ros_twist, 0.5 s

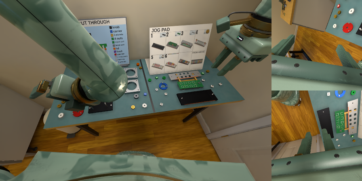R 427 -277 1073, 0 1 -100, 99 15 0, 28. L 291 242 1047, 3 85 -53, 20 -52 -83, 110. Base. Camera 157 3 1312, 56 3 -83, 5 -100 0

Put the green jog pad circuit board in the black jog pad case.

right_twist: {linear: {x: 0.069, y: -0.053, z: -0.088}, angular: {x: 0.01, y: 0.00, z: -1.26}}
right_gripper: {position: 0.028}
left_twist: {linear: {x: 0.000, y: 0.000, z: 0.000}, angular: {x: 0.00, y: 0.00, z: 0.00}}
left_gripper: {position: 0.110}
cmd_vel: {linear: {x: 0.000, y: 0.000}, angular: {z: 0.000}}
